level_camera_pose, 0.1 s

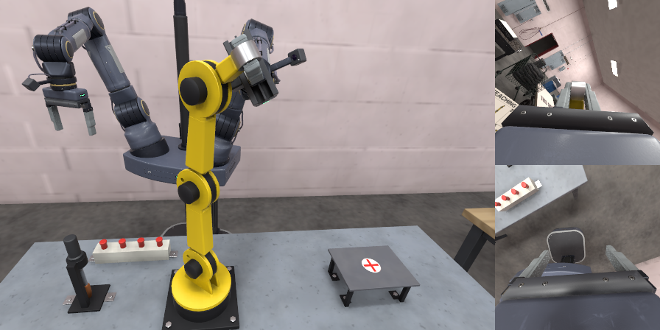R -515 284 758, 0 100 0, -97 0 23, 110. L 0 25 372, -11 -30 -95, -49 -81 32, 24. Base. Camera 593, 2 45 89, 100 -5 0
R371571440500600500403500523110 L500506343489470405451419532024 B500500500

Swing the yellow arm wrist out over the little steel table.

L502506347505471404447418522000
